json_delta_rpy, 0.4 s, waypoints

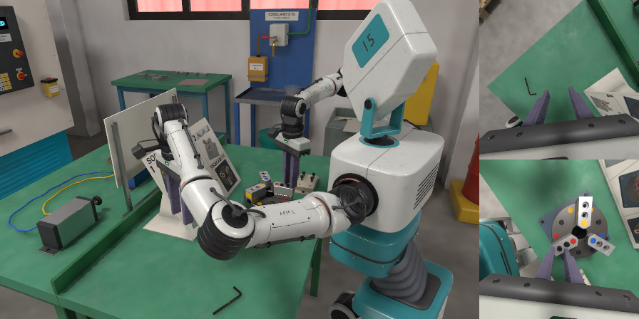R 327 28 136, -1 0 -100, 95 -31 -1, 23. L 380 440 199, 0 0 -100, 99 -16 0, 50. Base. Camera -234 885 697, 61 -67 -42, -74 -67 -2

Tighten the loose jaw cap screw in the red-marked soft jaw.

{"right": {"position": {"x": 1.4, "y": -0.2, "z": 0.1}, "rotation": {"roll": -0.1, "pitch": -0.4, "yaw": 7.6}, "grip": 0.00}, "left": {"position": {"x": 0.3, "y": -0.4, "z": -0.3}, "rotation": {"roll": 0.1, "pitch": -0.1, "yaw": 0.0}}, "base": {"forward": -0.1, "left": 0.0, "turn_left": 0.0}}
